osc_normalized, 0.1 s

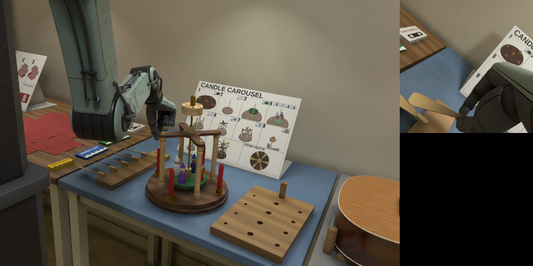R 639 229 118, 8 2 -100, 99 11 8, 0, tips 19 44 148, 22 65 150, 8 52 77, -13 50 70. Base. Camera -276 -415 527, 83 44 -34, 49 -87 7

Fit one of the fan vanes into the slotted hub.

[0.000, 0.000, 0.000, 0.000, 0.000, 0.000, 1.00, 0.000, 0.000, 0.000, 0.000, 0.000, 0.000, 0.000, 0.000, 0.000, 0.000, 0.000, 0.000, 0.000, 0.000, 0.000]
